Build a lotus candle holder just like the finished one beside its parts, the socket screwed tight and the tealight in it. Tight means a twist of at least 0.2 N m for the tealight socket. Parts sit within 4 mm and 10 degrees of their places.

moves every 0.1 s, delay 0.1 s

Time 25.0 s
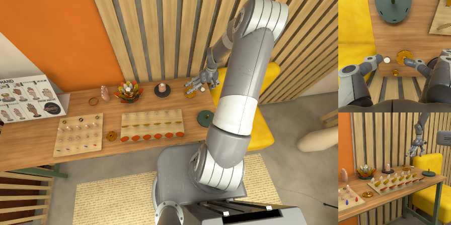C562 R555707407500600499401500488049t500460665i530621661m500533661r470621661e553562346 E494562

R480515519t500509500i500501499m500487495r500501499
R480515519t500498501i500504496m500501500r500504496
R481515519t500498497m500504501
R481516519t500499496m500506502
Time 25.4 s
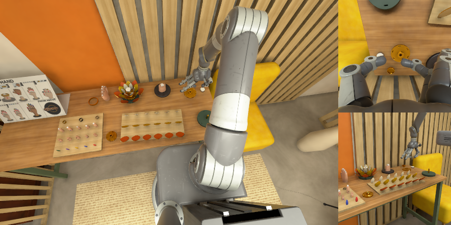C562 R546713416500600499401500488041t500465661i530620661m500530659r470620661e548570352 E494562

R484516517t500500498m500503501
R486515515t500500499
R489513511
R492512508
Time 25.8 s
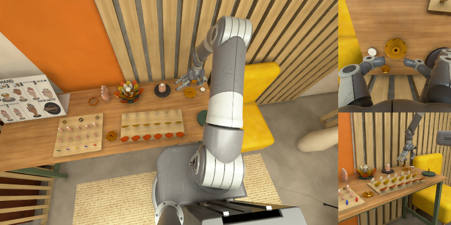C562 R540719422500600499401500488044t500465658i530620661m500532660r470620661e544578356 E494562

R496511505
R499510502
R500509500
R500507499
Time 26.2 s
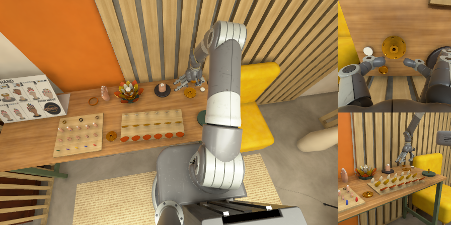C562 R539724424500600500401500488044t500465658i530620661m500532660r470620661e544582358 E494562

R500505500
hold
R500501500
hold
hold
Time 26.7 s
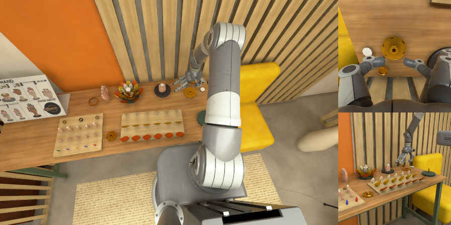C562 R539724424500600500401500488044t500465658i530620661m500532660r470620661e544582358 E494562

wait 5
R500514500
R500527501
R500533501
R500531501
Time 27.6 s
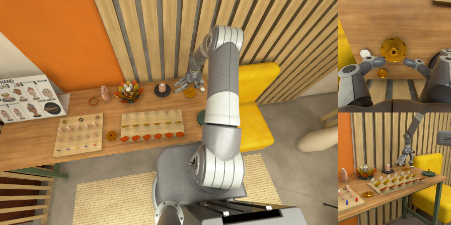C562 R539732424500600500401500488044t500465658i530620661m500532660r470620661e544590361 E494562

R500525501
R500518500
R500509500
R500503500
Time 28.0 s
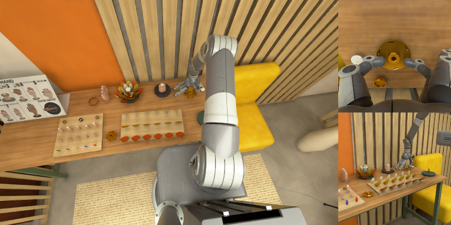C562 R539742424500600499401500488044t500465658i530620661m500532660r470620661e544597362 E494562

hold
Rt500506500m500496500
Rt500507500m500495500
Rm500495500
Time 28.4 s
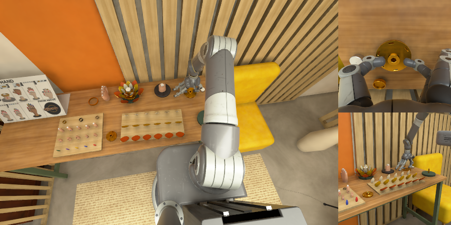C562 R539742424500600500401500488040t500467658i530620661m500531660r470620661e544596362 E494562

Rt500504500m500495500
Rt500503500m500495500
Rm500495500
Rt500498500m500495500
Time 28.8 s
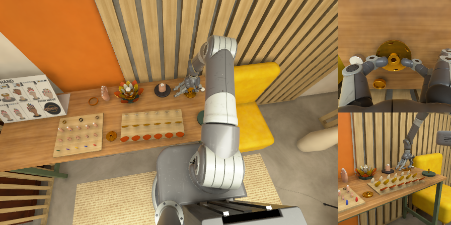C562 R539742424500600500401500488029t500472658i530620661m500525660r470620661e544596362 E494562

Rm500495500
Rm500495500
Rt500502499m500497499
R501501500t500504499i500502498m500497498r500502498
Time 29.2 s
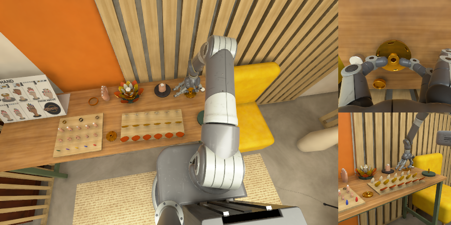C562 R539742424500600500401500488026t500470658i530620661m500520660r470620661e544596362 E494562

Rt500506499i500501499m500496498r500501499
Rt500505499i500501499r500501499
R500501500i500501499r500501499
R500500500m500495498
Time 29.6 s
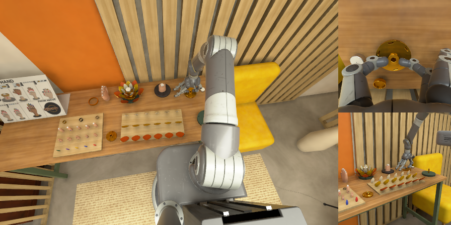C562 R539741424500600500401500488024t500473658i530617664m500520660r470617664e544596362 E494562

R500499500
R500499500t500504498m500494497
R500499500t500505498i500502498m500493497r500502498
hold
Rt500506497i500501499m500491496r500502499
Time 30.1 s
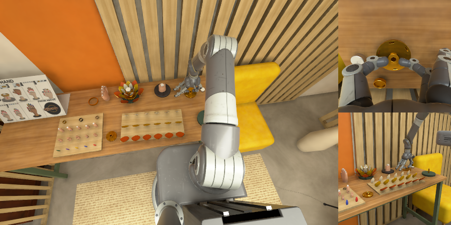C562 R539741424500600500401500488023t500473658i530615665m500520660r470615665e544596362 E494562

hold
R500498500t500507497i500502498m500490496r500502498
R501489498i500502498m500489495r500499500
R503480493500501500500t500508496i500502498m500488494r500496503
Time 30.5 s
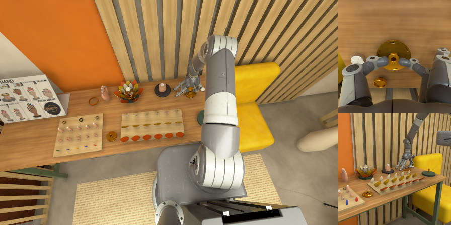C563 R539740424500600500401500488023t500473659i530612668m500520660r470616664e544594362 E494562

R510475477500504500500t500509496m500487494r500493504e503463489
R518476460500507500500t500510495i500504497m500486493r500492505e507455484
R523479449500509500500e511454480
R524481444499511500500t500511495i500503498m500484492r500494504
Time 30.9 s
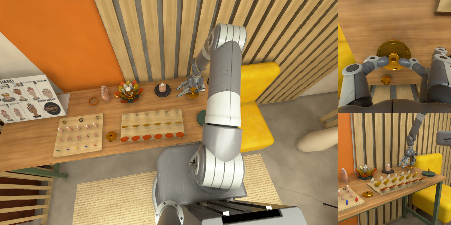C562 R545729411500600501400500496023t500473659i530609669m500520661r470608669e547576355 E494562

R524482443499514500500r500494503
R525484443499516500500t500511494i500502499m500483491r500494503
R525485443499518500500
R524487445499519500500t500512494i500499500m500481490r500497502
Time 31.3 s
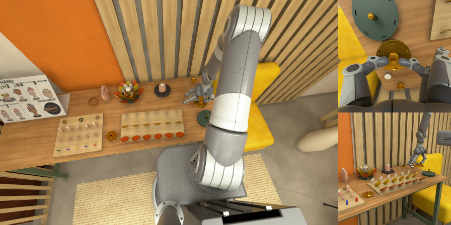C562 R556721386500600501402500518023t500473659i530611668m500520661r470601673e553561345 E494562

R520494453499518500500t500513493i500499501m500481489r500496502
R515501464499515500500i500497502m500480489r500496502
R509508481499509500500i500494503r500496502
R503512494i500496502
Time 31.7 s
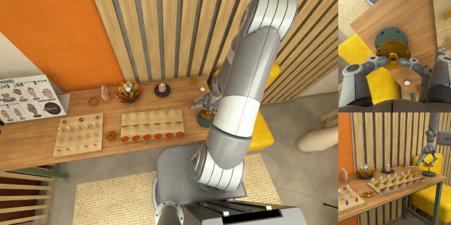C562 R564719367500600501409500542023t500473659i530609670m500520661r470598675e557557341 E494562

R500509500i500497502r500498501
Ri500494503
Ri500495503
Ri500497501r500499500
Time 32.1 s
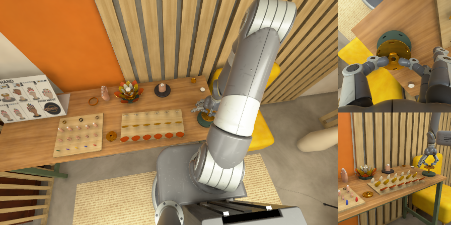C562 R564722367500600500410500543023t500473659i530602673m500520661r470596676e558559342 E494562

Ri500497501
hold
R499501500i500496502
Ri500496502
hold
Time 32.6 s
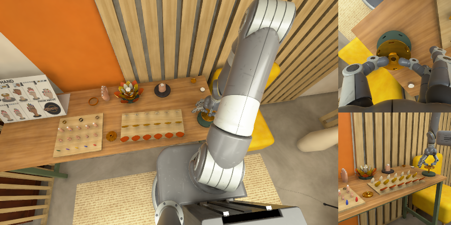C562 R564722367500600500410500543023t500473659i530596676m500520661r470595676e557559342 E494562

R500501500
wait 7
R500501500
R500502501500499500500
R500504501
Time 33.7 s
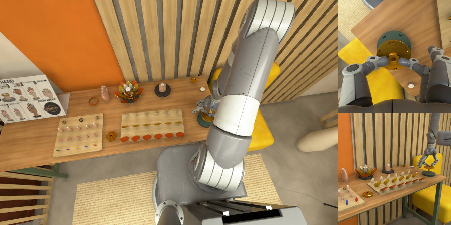C562 R564723367500600500409500542023t500473659i530595677m500520661r470595676e558559343 E494562

R500505500
R500505500
R500505500
R500504500
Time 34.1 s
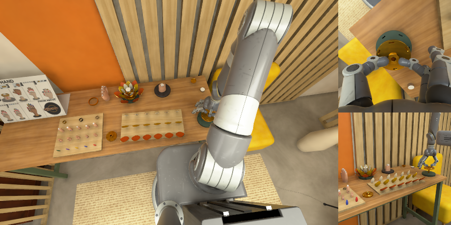C562 R564725367500600500409500542023t500473659i530595677m500520661r470595676e558561344 E494562

R500504500
R500504500
R500504500
R500503500
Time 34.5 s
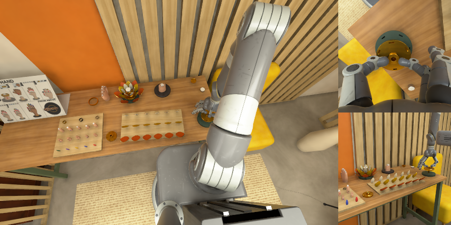C562 R564727367500600500409500542023t500473659i530595677m500520661r470595676e558562345 E494562

R500502499
R500502499
hold
hold
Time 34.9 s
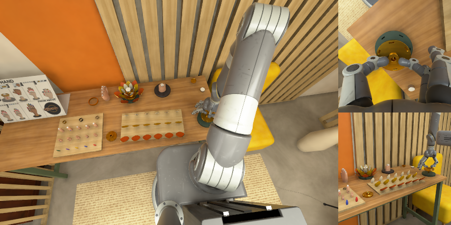C562 R564727367500600500409500542023t500473659i530595677m500520661r470595676e558563345 E494562

R500500500
R500501500
R500506500500500501500
R500512500499500501500
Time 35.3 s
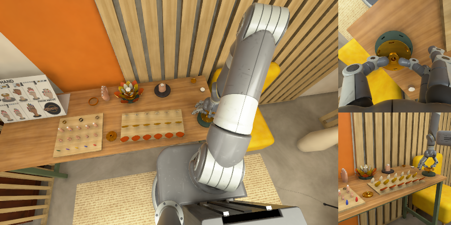C562 R564728367500600500409500542023t500473659i530595677m500520661r470595676e559564346 E494562

R500515500498500501500
R500515500497500501500
R500513499498500501500
R500510499t500510495m500485493
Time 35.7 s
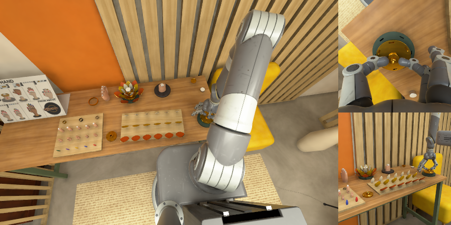C562 R564734367498600497409500542023t500473659i530595677m500520661r470595676e561570349 E494562

Rt500504498m500495498
R500502499t500499500m500501500
Rt500498500m500502500
Rt500496500m500504500
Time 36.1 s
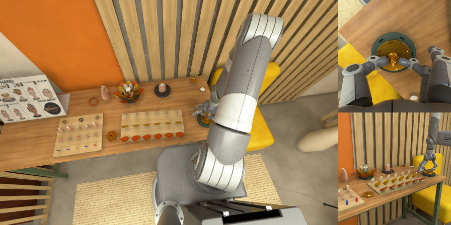C562 R564736367498600497409500542024t500473659i530595677m500520661r470595676e561571349 E494562

Rt500494500i500504498m500507500r500504498
Rt500495499i500516491m500509499r500517491
Rt500497499i500522486r500520489
Ri500522486r500517490
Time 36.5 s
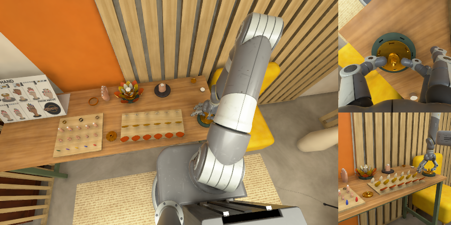C562 R564736367498600497409500542037t500468658i530608670m500529660r470608669e561571349 E494562

Ri500514490m500501500r500513491
Ri500509493r500511492
Rt500501500
Rt500501500i500505496r500505496
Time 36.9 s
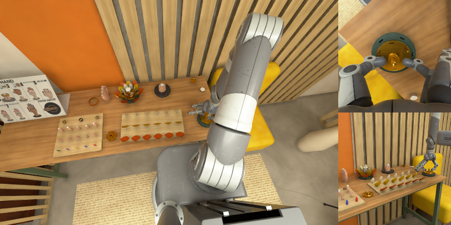C562 R564736367498600497409500542039t500467658i530621660m500530660r470622659e561571349 E494562

hold
hold
R500491500t500499500m500501500
R500480500
